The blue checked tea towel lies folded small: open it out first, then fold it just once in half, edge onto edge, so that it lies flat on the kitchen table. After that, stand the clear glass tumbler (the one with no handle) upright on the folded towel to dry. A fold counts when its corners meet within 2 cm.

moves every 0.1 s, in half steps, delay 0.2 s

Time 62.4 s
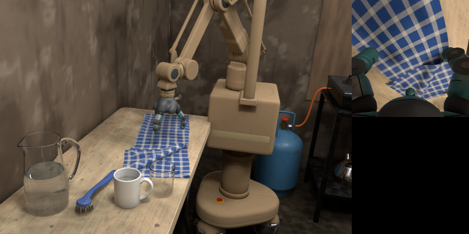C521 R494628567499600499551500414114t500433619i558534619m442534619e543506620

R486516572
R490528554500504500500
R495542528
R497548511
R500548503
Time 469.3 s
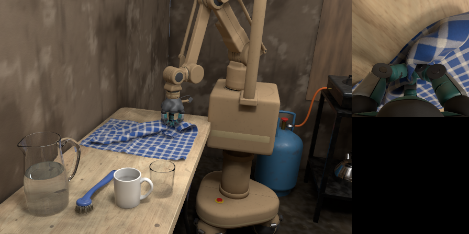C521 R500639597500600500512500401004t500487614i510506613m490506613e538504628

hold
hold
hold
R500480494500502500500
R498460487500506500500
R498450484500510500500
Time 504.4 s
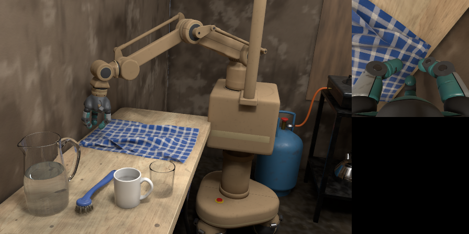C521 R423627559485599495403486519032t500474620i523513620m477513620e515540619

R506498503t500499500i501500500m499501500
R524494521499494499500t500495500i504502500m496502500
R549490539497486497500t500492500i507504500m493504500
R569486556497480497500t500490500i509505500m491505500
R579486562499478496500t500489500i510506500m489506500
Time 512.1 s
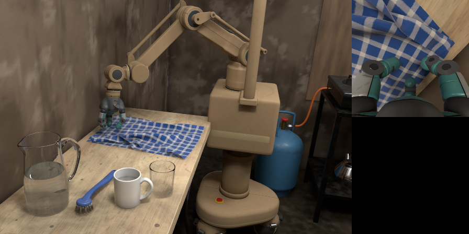C521 R433637578493598484402496518039t500471620i526515620m474515620e515528630

R481520471t500504500i494497501m506497501
R485522475499500501500t500501499i494497498m506497498
R490520479t500505497i489493496m512493495
R494514489t500501500i497498500m503498499
R499504496t500504498i495497496m505497496
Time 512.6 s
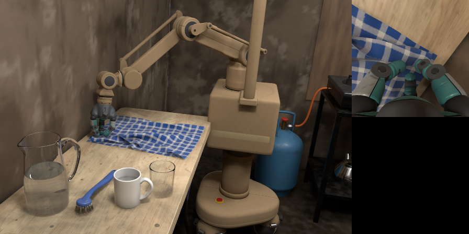C521 R426642569490598481404495526018t500480619i517510622m483510623e512539625

Rt500506496i492495492m508495493
Rt500508495i490494491m510494492
Rt500505497i494496495m507496495
R500500500
hold
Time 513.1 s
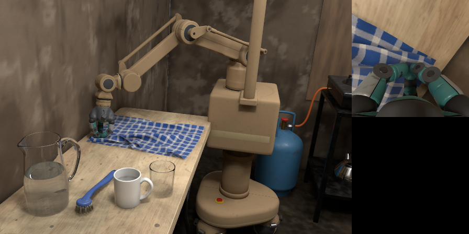C521 R425644567490598481404495526000t500487615i508505617m492505618e511541625

Rt500501500i495497496m505497496
R500498500m504497497
R497498492i496498497
R494498486t500493504i506503505m493504505
Rt500494504i507504505
Ri503502503
Ri502501501
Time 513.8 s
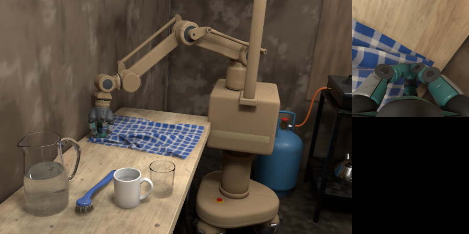C521 R425643566490598481404495526002t500487616i510506619m491505619e511543624

hold
hold
hold
hold
R500498497m498501500
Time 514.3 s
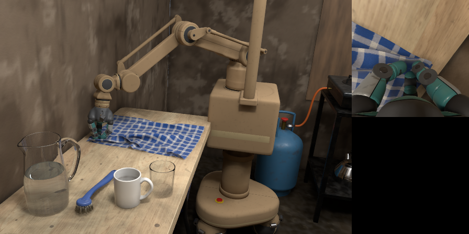C521 R425643565490598481404495526012t500482619i512507621m486508622e511543624

R496496490
R493496482499500501500
R490496476m499501501
R490498473497500503500
R488500472496500504500
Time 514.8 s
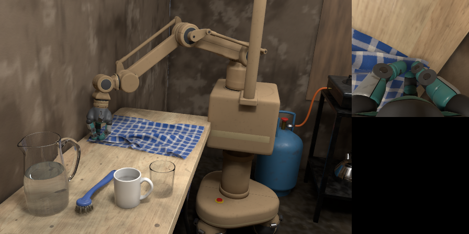C521 R423643562489598481404495526010t500482619i511507621m487507622e511545623

R490500470496500504500
R488498469496500504500
R490498470
R491492475497500503500
R493484479
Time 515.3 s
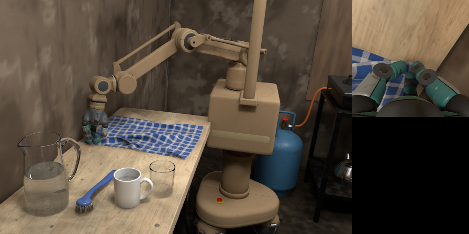C521 R420643555487597478404493526012t500482619i511507621m485509623e511550621

R501472490500500503500
R511462503506500500500
R524458521513500496500
R533458535518500493500
R534462536520502494500
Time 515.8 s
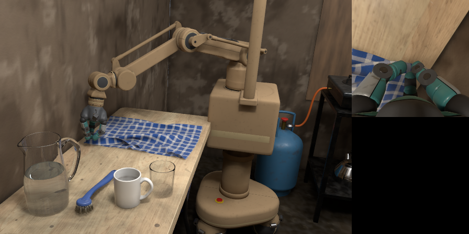C521 R421637552486597480404492526012t500482619i512507621m485509623e512549619

R527470529515502496500
R517484517511500497500
hold
R501498501
hold
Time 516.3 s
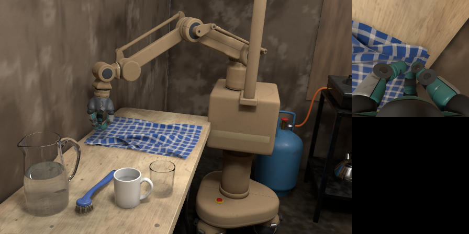C521 R427630559490599493404492525012t500482619i512507621m485509623e515539620

R499498499t500499500i503502501
R491504494496506501500t500495500i508505499m495503497
R484510488494510503500t500492500i511506498m491505497
R479512485496514504500t500489500i510506497m489507497
R477512483496514504500t500488500i515508499m486508500
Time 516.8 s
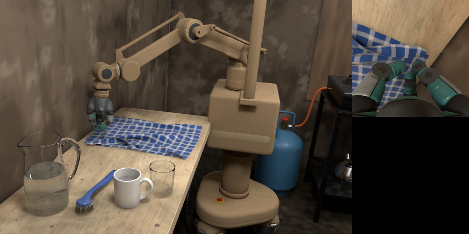C521 R425630558489599491405492529017t500478619i515508621m484509621e515541620

R477514483494512506500t500489500i514508500m488507500
R480516486494510506500
R484518488497508503500
R491518492t500498500
R496514496
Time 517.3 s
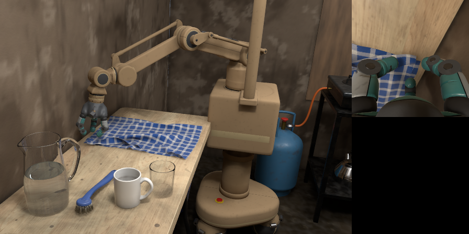C521 R420634554484598489408490539048t500465619i530517619m471517620e513547618

hold
hold
hold
R502500513500498500500t500503500i497498500m503498500
R505502527501496499500t500507500i494497500m506497500
R505502535503496497500t500510500i492495500m509495500
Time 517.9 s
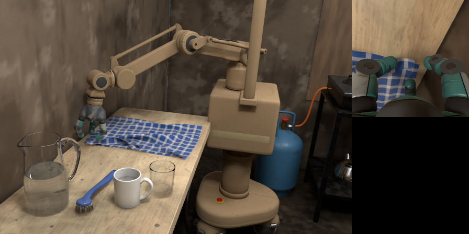C521 R419637554484598489408490539051t500464619i531518619m469518620e513551618

R506502534t500511500i490494500m510494500
R506504531500498497500t500512500i489494501m511493502
R506502528501496496500t500505500i489494503m509495503
R502500518t500505500i495497500m506496501
R502500507t500504500i494497501m505497500
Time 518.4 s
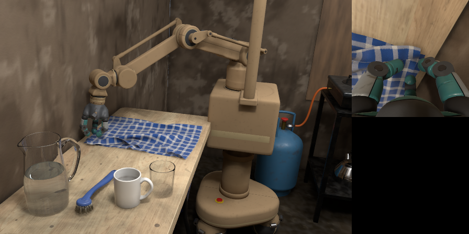C521 R421638563487599490407492536025t500478620i520512622m480512623e512545621

Rt500504498i493496496m507496496
Rt500502499i498499500m502499499
R499502499
R497512494t500500501m499501501
R496522490
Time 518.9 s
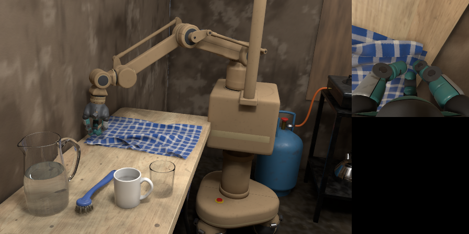C521 R421638564488599490407492536014t500482619i515509622m486508622e512546622

R494522486499500501500
R494518483499500504500i499500500
R493510479497500506500
R490502476496500507500
R488500475496500507500
